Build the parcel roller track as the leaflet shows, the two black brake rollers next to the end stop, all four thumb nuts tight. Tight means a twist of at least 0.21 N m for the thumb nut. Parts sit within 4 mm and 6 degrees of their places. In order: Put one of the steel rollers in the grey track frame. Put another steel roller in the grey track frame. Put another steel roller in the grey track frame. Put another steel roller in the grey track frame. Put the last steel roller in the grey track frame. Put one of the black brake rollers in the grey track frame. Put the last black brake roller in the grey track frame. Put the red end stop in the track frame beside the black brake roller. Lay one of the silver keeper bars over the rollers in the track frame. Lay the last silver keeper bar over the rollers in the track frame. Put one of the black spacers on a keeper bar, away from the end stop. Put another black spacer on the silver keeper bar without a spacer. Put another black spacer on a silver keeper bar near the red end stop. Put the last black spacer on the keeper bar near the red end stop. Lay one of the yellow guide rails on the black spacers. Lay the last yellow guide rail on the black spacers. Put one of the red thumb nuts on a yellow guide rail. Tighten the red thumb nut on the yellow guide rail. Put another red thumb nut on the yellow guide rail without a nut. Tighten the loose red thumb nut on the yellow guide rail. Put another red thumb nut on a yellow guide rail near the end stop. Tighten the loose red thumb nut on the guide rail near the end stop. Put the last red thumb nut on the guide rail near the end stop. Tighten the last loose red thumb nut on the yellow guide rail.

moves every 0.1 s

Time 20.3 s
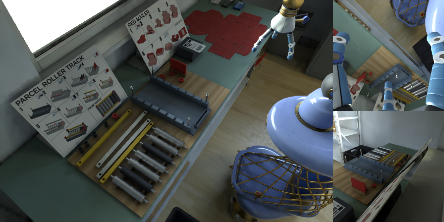C552 R609653450499600500465500406142t500418647i571541647m429541647e653563386

hold
B502503498
B506512492
B511524485
B516535478
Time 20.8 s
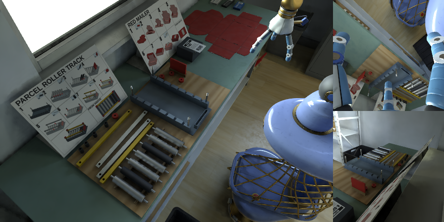C552 R606653447499600500463500407142t500418647i571541647m429541647e649563383

B521544472
B525551467
B528556464
B529558463
B528557464
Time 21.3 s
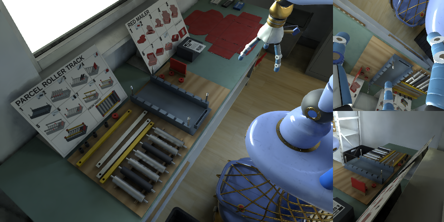C552 R591653432499600500451500413142t500418647i571541647m429541647e627563364

B526553467
B523546471
B518538476
B513528483
B507516490
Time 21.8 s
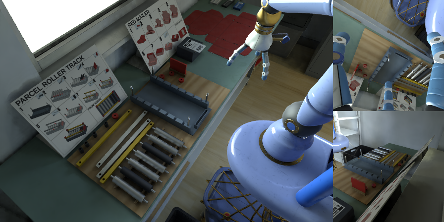C552 R579653423499600501444500417142t500418647i571541647m429541647e607563351

hold
hold
hold
hold
hold
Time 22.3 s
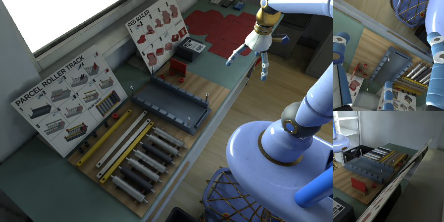C552 R579653423499600501444500417142t500418647i571541647m429541647e606563350

hold
R493492496t500505500i495497500m505497500
R482486490t500511500i491495500m509495500
R466492481t500511500i490494500m510494500
R453503474t500510499i491495499m509495499
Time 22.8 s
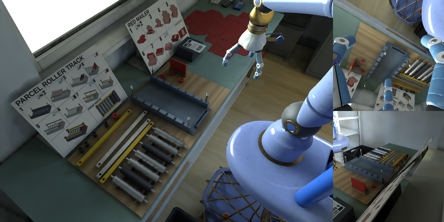C552 R569649417499600501444500417125t500429647i561535647m439535647e607563349

R446511471t500507500i491495500m509495500
R445515470t500505500i490495500m510495500
R446519470t500505500i490494500m510494500
R447522470500500500500t500506500i490494500m510494500
R447524471t500508500i490494500m510494500
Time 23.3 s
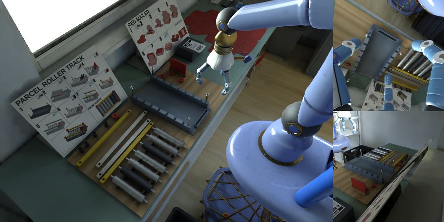C552 R541659401501600501443501418096t500439647i547527647m453527647e600563354

R448526472t500508500i490494500m510494500
R449529472t500509500i490494500m510494500
R450532473t500509500i490494500m510494500
R452536474t500509500i489494500m511494500
R454540475t500510500i489494500m511494500
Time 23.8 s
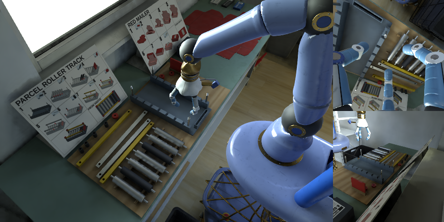C552 R515676387501600500443501418064t500453647i532518647m468518647e581567364

R458544477t500512500i495497500m505497500
R462548479t500512500i495497500m505497500
R469552483t500512500
R476554487t500503499i494496498m506496498
R485548492t500510497i484491494m516491494
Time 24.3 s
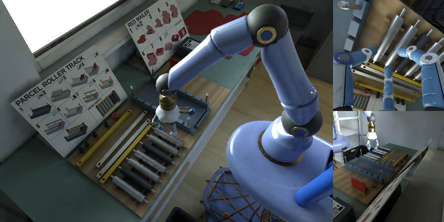C552 R498702377501600500443500418041t500468646i523513646m477513646e556579371

R493537496t500501500i499500500m501500500
R498520499t500508498i494497498m506497498
Rt500499502i508505503m492505503
hold
R500500501
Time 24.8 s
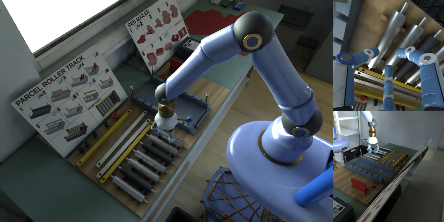C552 R497709377500600500443500418039t500471647i523514646m477514646e550584372

hold
hold
Rt500486500i493496502m507496502
hold
Ri492495501m508495501
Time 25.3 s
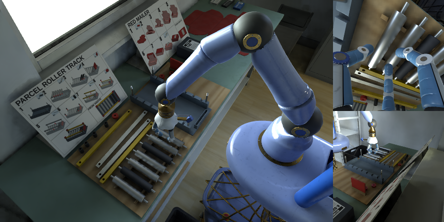C552 R497709377500600500443500418041t500459647i519511649m481511649e550584372

Ri490494498m510494498
Ri492495498m508495498
hold
hold
hold
hold
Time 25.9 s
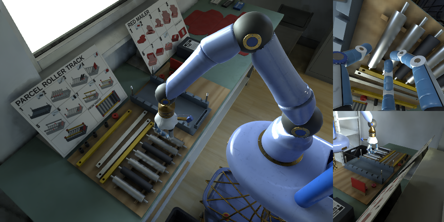C552 R497709377500600500443500418029t500457647i510506647m490506647e550584372

R501507497
R502516494
R502521495
R501521498
R501516500
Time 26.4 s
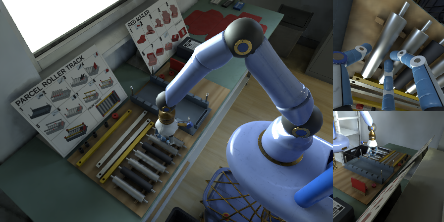C552 R498718375500600500443500418028t500457647i510505646m490505646e546588372

R500511500
hold
Ri500504501m500504501
Ri501506502m499507502
Ri501509503m498509503
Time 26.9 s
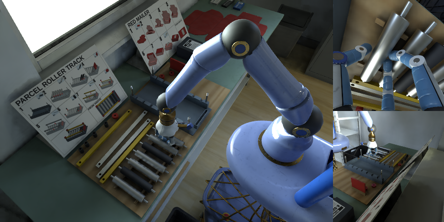C552 R498719376500600500443500418027t500457647i510504646m491504646e544590372

R499500499i501510503m498511503
R499492498i501511502m497511503
R499482497
R499476498
R499477499i501492498m500492498
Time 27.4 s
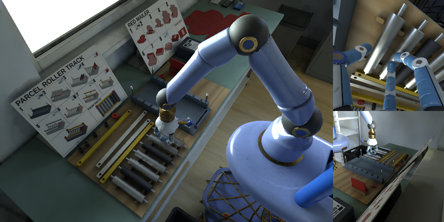C552 R498712375500600500443500418037t500457647i510514648m488514649e548586372

R499485500i500491498m501490497
R500494500m502492498
Ri499499500m501499500
hold
R500501500
R500508502
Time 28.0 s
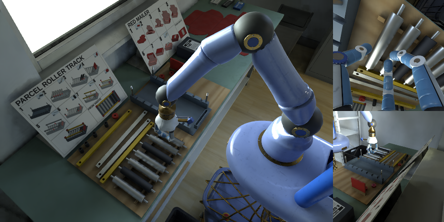C552 R498709375500600500443500418028t500457647i510506647m490505647e550584371

R501515503
R501519502
R501520500
R500516500
R500510501
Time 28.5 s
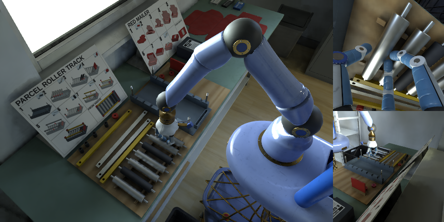C552 R498718376500600500443500418028t500457647i510506647m490505647e545589373

R500504500
Rm500501499
Ri500501500m500502499
Ri501502500m500504499
Rt500503500i497499500m502500501
Rt500505499i496498500m503499501
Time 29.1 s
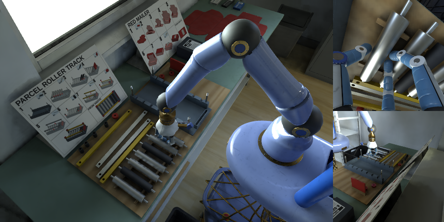C552 R498719376500600500443500418027t500458647i510505646m490505646e545590373

R501501499t500506499
Rt500500499i495498500m505498500
Rt500501500i499499499m502500499
R500500500t500511498i487492491m514493491
Rt500523493i476486479m525486479
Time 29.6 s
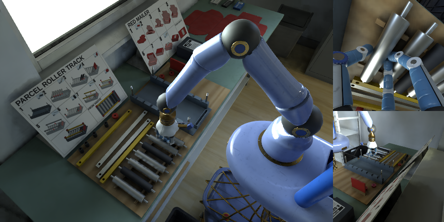C552 R498720376500600500443500418019t500461646i506503646m493503646e544590373

Rt500530489i469483471m531483472
R500498501i470483472
R500489503501498501500
R499479506501495501500
R497475510501492501500
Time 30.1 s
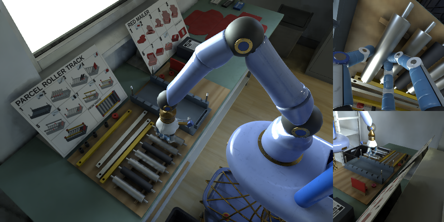C552 R498715377499600501446500416016t500464646i505503645m495503645e547587373

R496478513501491501500
R497486510501493501500
hold
hold
hold
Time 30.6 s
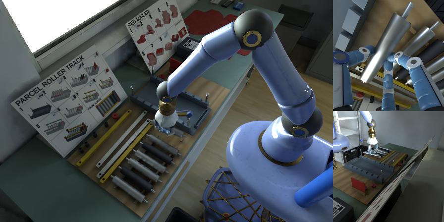C552 R497709381498600502454500411016t500464646i505503645m495503645e551585375

hold
R497493508500495500500
R494486518501489501500
R491484531503481502500
R488486540504475503500
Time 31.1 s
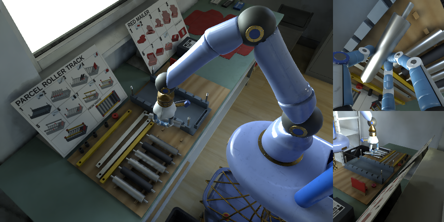C552 R494704390495600504473502404016t500464646i505503645m495503645e553584378

R486490545504472503500
R486492546505472503500
R486494546506471503500
R486496546507471503500
R486498547507472502500
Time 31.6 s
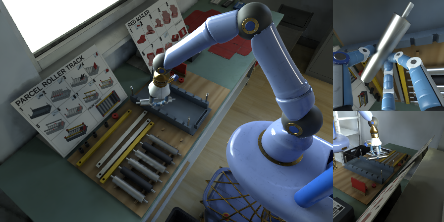C552 R486701415487599509525512404016t500464646i505503645m495503645e556589392

R485498546508472502500
R485500545508471502500
R486502545508471501500
R487505544509472501500
R487508541509474501500
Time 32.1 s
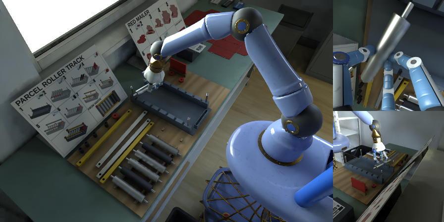C552 R478702439479597514568525431016t500464646i505503645m495503645e558599405

R490511530508479501500
R494513520505486501500
R497508509503493501500
hold
hold
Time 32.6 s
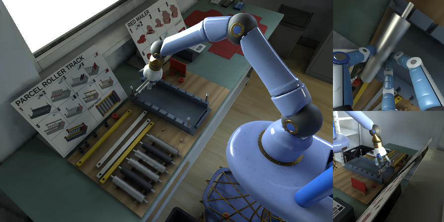C552 R476706447476596516579529446016t500464646i505503645m495503645e557607411

hold
hold
hold
R501507501
R502515501501501500500
R502517501
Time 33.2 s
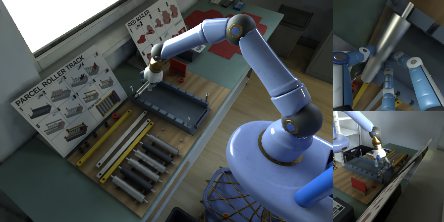C552 R476711447476595517579530446016t500464646i505503645m495503645e556608411

R501514500
R501508500
hold
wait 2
R500500500t500506498i486491489m514492490
Rt500488500i506503502m495503502
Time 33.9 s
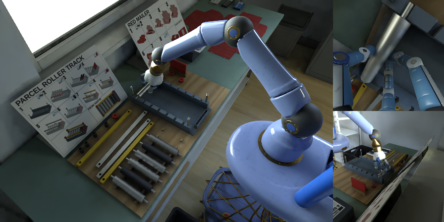C552 R476714447476595518578530446016t500463646i505503645m495503645e555610411

Rt500484499i505503501
Rt500483499
Rt500498500i503502500
Rt500507501
Rt500510501
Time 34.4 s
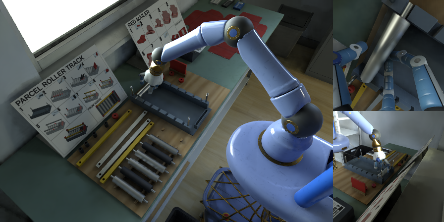C552 R476714447476595518578530446032t500451646i510506646m490506647e555610411

Ri500500501
hold
hold
hold
R503488496499501500500
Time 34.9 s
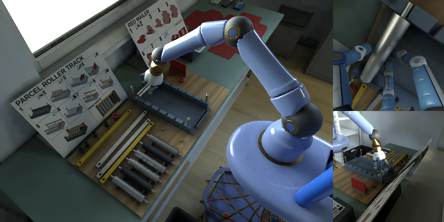C552 R477714447476595517578530445028t500457646i510506647m490506647e555610411

R507477490498503500500
R509476474495514500500
R510482457492525500500
R510488445490531499500
R511491441490533499500
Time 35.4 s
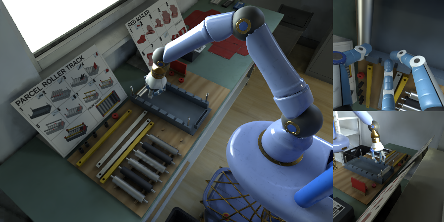C552 R482704427481597514553522418028t500457646i510506647m490506647e557596401

R510495439490534499500
R509497438491533498500
R509498438491533497500
R509499439492534497500
R510502439493534497500e490490464
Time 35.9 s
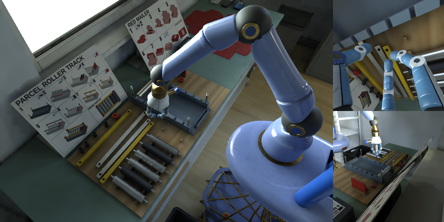C552 R487703395491599507496507400028t500457646i510506647m490506647e553587384

R509504438493534496500
R508506441494533496500
R508509447495531496500
R506512459496524497500
R504513474497516498500
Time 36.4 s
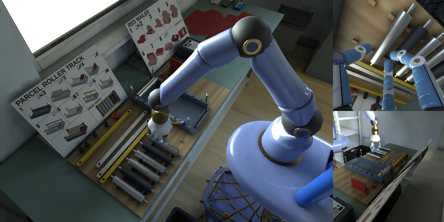C552 R491707368499600501446500416028t500457646i510506647m490506647e548585368

R502509488
R501503496499502499500
hold
hold
R500508501
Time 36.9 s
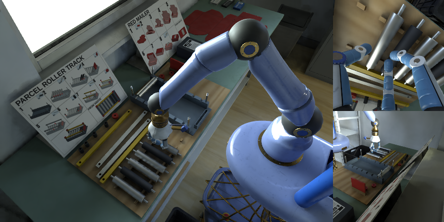C552 R492709366500600500443500418028t500457646i510506647m490506647e547586367

R500517502
R500521501
R500520500
R500515500
R500510501
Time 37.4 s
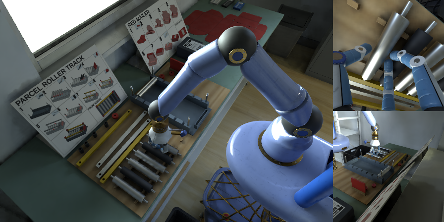C552 R491719367500600500443500418028t500457646i510506647m490506647e541591368

hold
hold
Ri500500499m499501499
hold
Rt500502501i497498500m503498500
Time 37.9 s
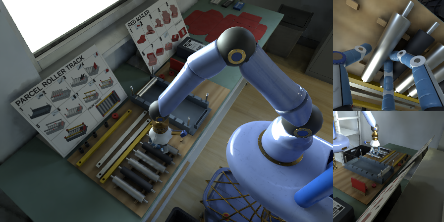C552 R492719367500600500443500418028t500457646i510506646m490506646e541592368

Rt500504501i496498501
Rt500504500i496498500
Rt500505500i495497500m505497500
R500500500t500501499i498499499m501499499
Rt500512497i486492491m513492491
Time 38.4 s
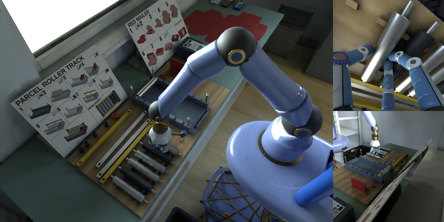C552 R492719367500600500443500418021t500461647i506504648m493504647e541592368

Rt500522493i475485479m525486480
Rt500530489i468482470m531482471
R500498501i470483471
R500488504501497501500t500529489i469482471m531483472
R499478509501493501500
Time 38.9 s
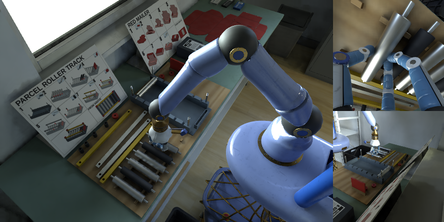C552 R491717368499600501446500416016t500463646i504503646m495502645e542591368

R499475514501490501500
R499479517501488501500
R500487512501492501500
hold
hold
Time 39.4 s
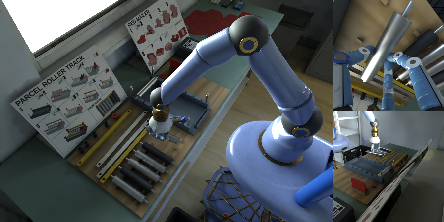C552 R491709373497600502457500410016t500463646i504502646m495502645e548586371

hold
R499493509501495500500
R498486520502489501500
R498484532503481502500
R498487541504475503500
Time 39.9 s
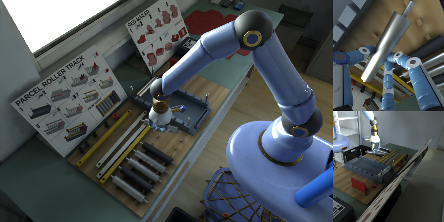C552 R490704383495600504476503403016t500463646i504502646m495502645e551585375

R497490546504473503500
R497492547505472503500
R497494547506472502500
R496495547507472502500
R497497547507472502500
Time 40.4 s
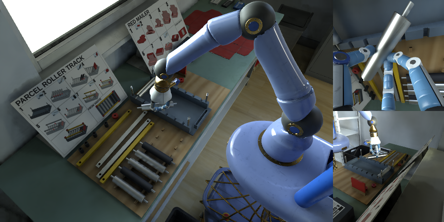C552 R488701408486599509526513404015t500464646i504503646m495503645e557586388

R497498546507472502500
R497500546508473501500
R497502546508473501500
R497505544508473501500
R498508541509474501500
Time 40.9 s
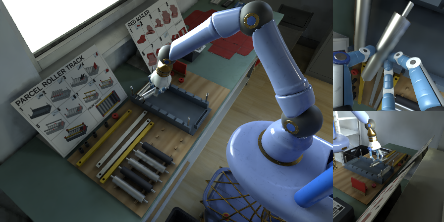C552 R486703433479597514568525431015t500465646i504503646m495503646e562593402

R498511531507480500500
R498512519505487500500
R499508509503494501500
hold
hold
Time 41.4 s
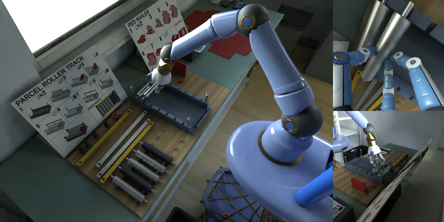C552 R485706440475596517578530446015t500465646i504503646m495503646e563598408

hold
R501506499501500499500
R502513499
R502515499
R501513499501500500500
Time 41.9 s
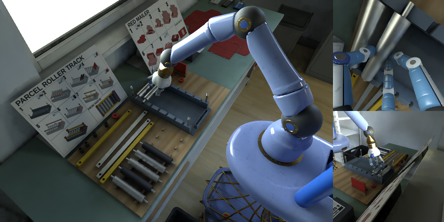C552 R486712440476596518579529446015t500465646i504503646m495503646e561600408

R500507499
R500503499
hold
hold
Rt500506498i484491488m515492489
Rt500488500i506503501m495503501
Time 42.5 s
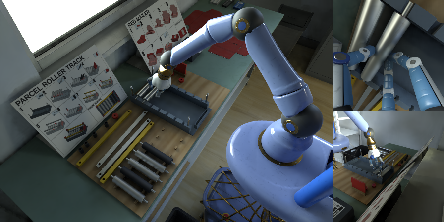C552 R486713440476595518579530446016t500463646i505502646m494502646e559601408

Rt500484499
Rt500483499
Rt500497500
Rt500506501
Rt500512502
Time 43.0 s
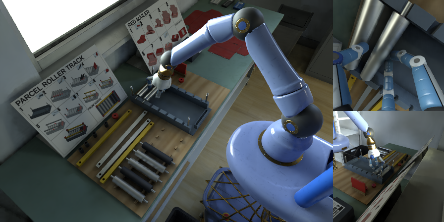C552 R486713440476595518579530446030t500454646i510505647m490505647e559601408

Rt500509501
hold
hold
hold
R503488497
R505478490499502500500
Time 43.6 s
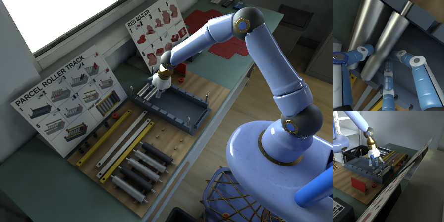C552 R486712439476595518579530446026t500460647i510506647m490506647e560599407

R503477473496512500500
R498483456492523500500
R495488446491528500500
R495492442491529500500
R494495440491528500500
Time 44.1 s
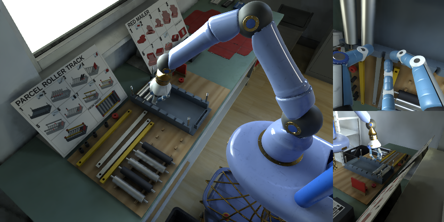C552 R486703417482597514553522418026t500461647i510506647m490506647e558589394

R493497440492528499500
R493498440492528498500
R493499440493528498500
R493500441493528498500
R493501441494528498500e485500467
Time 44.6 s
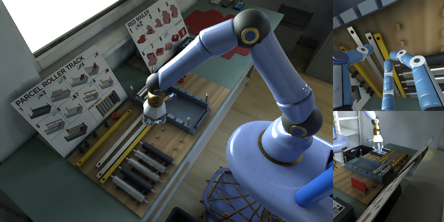C552 R483702385490599508505509400026t500461647i510506647m490506647e550586377

R493502441494529498500
R493504441495529497500
R493507443495529497500
R493510447495527497500
R495512460497521498500
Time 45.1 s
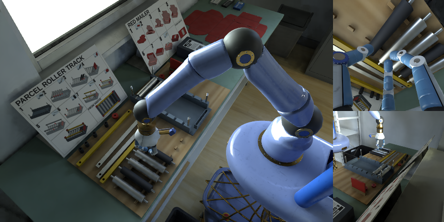C552 R479705355498600502454501411026t500461647i510506647m490506647e542589361

R497513474498514498500
R499508487499507499500
R499503496
R500500500
hold
